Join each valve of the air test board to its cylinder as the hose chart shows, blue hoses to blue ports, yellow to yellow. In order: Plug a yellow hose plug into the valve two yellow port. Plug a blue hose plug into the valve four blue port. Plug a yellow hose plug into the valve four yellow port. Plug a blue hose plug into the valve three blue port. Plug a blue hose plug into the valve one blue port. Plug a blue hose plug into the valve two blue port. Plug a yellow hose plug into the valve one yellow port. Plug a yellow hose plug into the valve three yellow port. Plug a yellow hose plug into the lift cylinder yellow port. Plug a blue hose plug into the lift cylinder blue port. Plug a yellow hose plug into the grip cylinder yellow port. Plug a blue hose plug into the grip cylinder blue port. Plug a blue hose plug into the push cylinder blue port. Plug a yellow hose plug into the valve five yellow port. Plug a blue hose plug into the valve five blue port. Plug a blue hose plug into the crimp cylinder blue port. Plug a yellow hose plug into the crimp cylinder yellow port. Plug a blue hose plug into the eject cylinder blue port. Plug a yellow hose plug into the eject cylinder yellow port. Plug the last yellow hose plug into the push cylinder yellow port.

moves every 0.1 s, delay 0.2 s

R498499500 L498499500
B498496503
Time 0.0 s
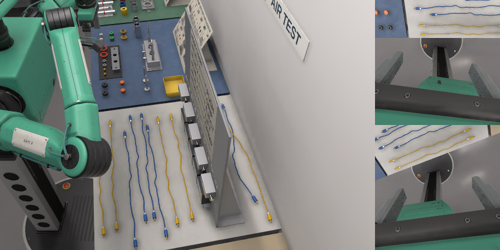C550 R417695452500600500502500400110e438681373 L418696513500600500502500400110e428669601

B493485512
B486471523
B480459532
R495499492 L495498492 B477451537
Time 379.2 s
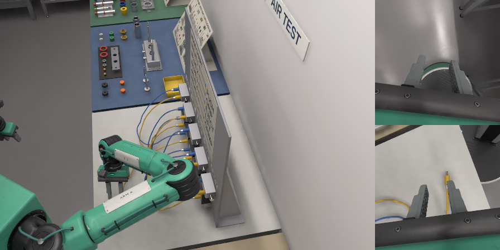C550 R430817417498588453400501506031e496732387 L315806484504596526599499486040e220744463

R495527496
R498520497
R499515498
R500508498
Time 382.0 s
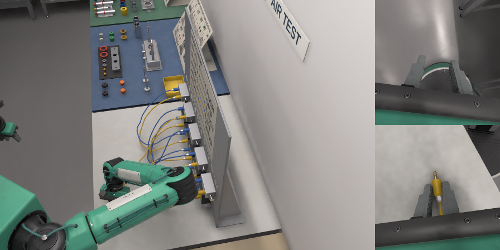C550 R427842414493588453401500514014e495747392 L315806484504596526599499486040e220745463

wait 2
R501495501
R502489504
R503482509
R505477512
R507474514500499500500
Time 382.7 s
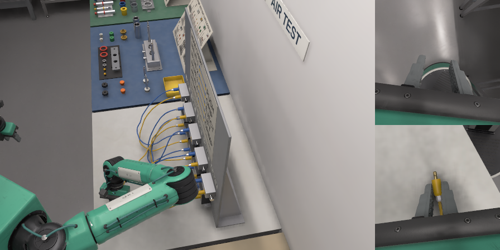C550 R428840416493588453401500514014e495745392 L315806484504596526599499486040e220745463

R508473514500497500500
R509471516500491500500
R509470518500486500500e493481510
R509473517500484500500
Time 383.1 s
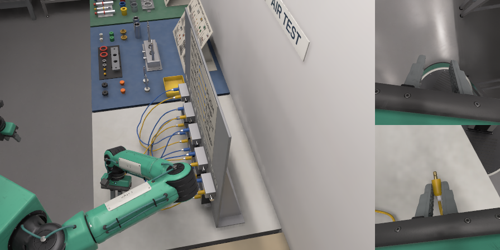C550 R430829422495588453401500511014e495739392 L315806484504596526599499486040e220745463

R510476516500483500500
R511479514500482500500
R511480513500482500500
R510482513500482500500
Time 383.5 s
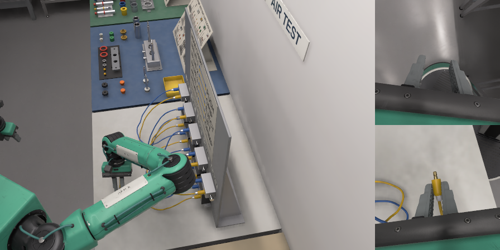C550 R434818430506588453401499487014e492732396 L315806484504596526599499486040e220744463

R509484513500482500500
R510484513501482500500
R511484513501483500500e494487505
R511485512500483500500
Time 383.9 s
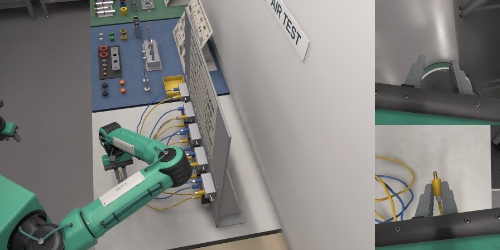C550 R438811436518588456408499462014e489728398 L315806484504596526599499486040e220744463

R512485512500482499500
R513486513500482499500
R513486514501482500500
R513486514500483500500
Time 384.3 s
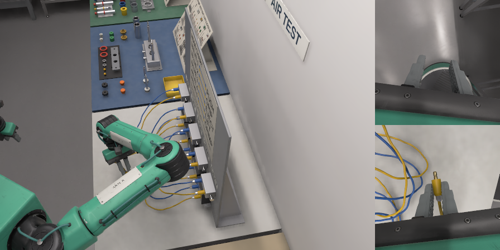C550 R443805442529588462421500439014e487723399 L315806484504596526599499486040e220744463

R513487514500482500500
R513489513500482500500
R513489513501482500500
R514490513501483500500
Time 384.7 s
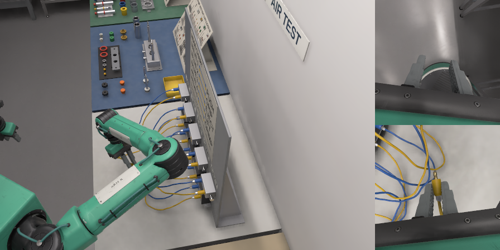C550 R448800448537588470439499421014e487720399 L315806484504596526599499486040e220744463

R515491514500483500500
R516492514500482500500
R517492514501482500500
R518492514501482500500
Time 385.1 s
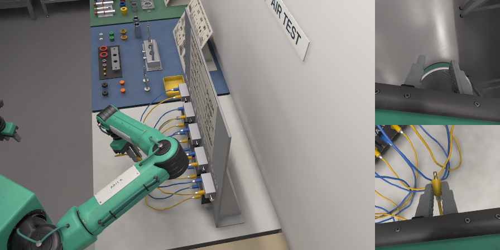C550 R454796454543588481460499408014e487718397 L315806484504596526599499486040e220744463

R520492515500482500500
R522494516500482500500e503496492
R523496516500482500500
R523498518501483500500
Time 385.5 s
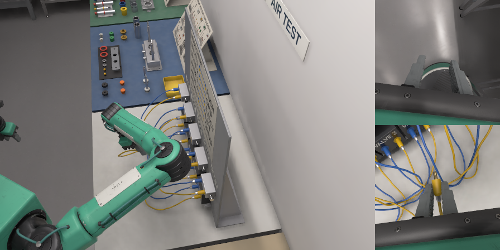C550 R461793461547588493486499401014e489717393 L315806484504596526599499486040e220744463

R526499520501483500500
R528503517501485500500
R530505514500487500500
R531506512
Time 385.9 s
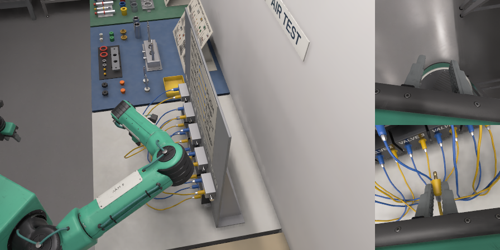C550 R471793470547588505510500401014e492718390 L315806484504596526599499486040e220744463

R530506511
R529507509501500499500
R526507507
R523506504
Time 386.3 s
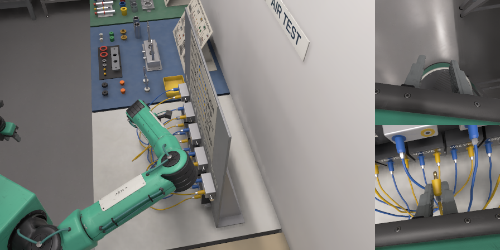C550 R484796476546588508519499402014e494721388 L315806484504596526599499486040e220744463

R520504503
R516502502
R511500501
R505499500
